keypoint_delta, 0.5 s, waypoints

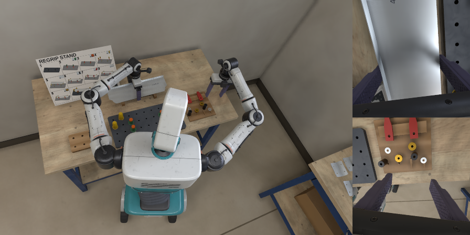R 404 1133 810, -6 100 -7, 99 6 13, 80. L -71 1255 871, 4 100 2, 37 0 -93, 111. Base. Camera 1328, 13 87 48, 99 -15 0

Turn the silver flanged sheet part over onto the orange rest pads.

R483482503438461483450503425 L504425462531495522544496505 B500500500
